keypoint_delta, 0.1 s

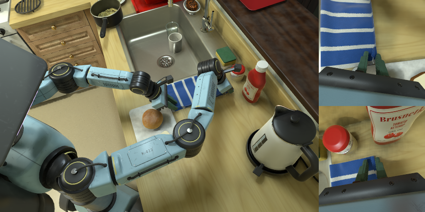R 227 817 588, 51 85 15, 29 0 -96, 20. L -19 816 516, 58 82 1, 1 0 -100, 20. Camera 839, -9 84 53, 99 10 0

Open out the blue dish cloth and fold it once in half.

R500500500499499504501499496 L500499500500501500500501500
